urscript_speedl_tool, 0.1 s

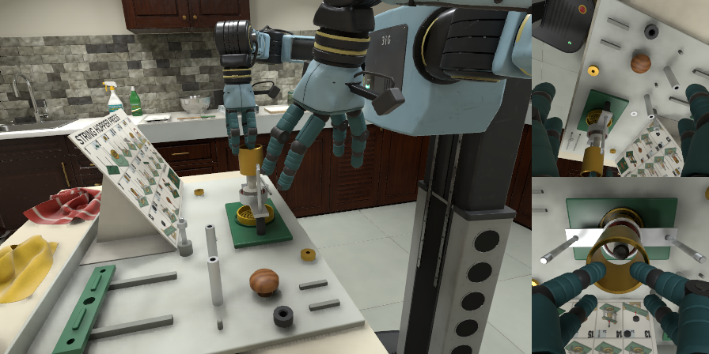R -61 165 681, 0 100 0, 22 0 -98, 20, tips 18 -20 129, 19 16 127, -19 31 131, -19 -31 132. L 62 127 404, -15 97 22, -83 0 -56, 112, tips 18 66 131, 19 -66 131, -19 -66 131, -19 66 131. Base. Camera 377, -1 34 94, 100 4 0

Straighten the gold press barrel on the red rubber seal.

speedl(in_tool([0.000, 0.000, -0.038, 0.00, 0.00, 0.00]), a=5) # right
rq_move(0) # right
set_thumb([0.000, -0.026, -0.005]) # right
set_index([0.000, 0.039, -0.025]) # right
set_middle([0.000, 0.000, 0.000]) # right
set_ring([0.000, 0.000, 0.000]) # right
speedl(in_tool([0.000, 0.000, 0.000, 0.00, 0.00, 0.00]), a=5) # left
rq_move(0) # left
set_thumb([0.000, 0.000, 0.000]) # left
set_index([0.000, 0.000, 0.000]) # left
set_middle([0.000, 0.000, 0.000]) # left
set_ring([0.000, 0.000, 0.000]) # left
set_base([0.000, 0.000, 0.00])
